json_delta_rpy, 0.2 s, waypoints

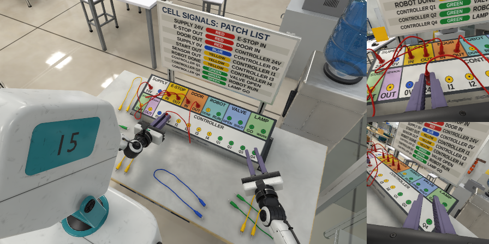R 571 -282 172, 85 49 -17, 52 -80 29, 23. L 624 138 95, 97 0 -26, 0 -100 0, 11. Base. Camera 15 -272 981, 55 29 -79, 47 -88 0

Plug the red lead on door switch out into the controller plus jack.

{"right": {"position": {"x": 0.2, "y": -0.4, "z": -0.3}}, "left": {"position": {"x": 3.0, "y": 0.1, "z": -8.0}, "rotation": {"roll": 0.0, "pitch": 0.1, "yaw": 0.0}, "grip": 0.00}, "base": {"forward": -0.2, "left": -0.1, "turn_left": 0.0}}
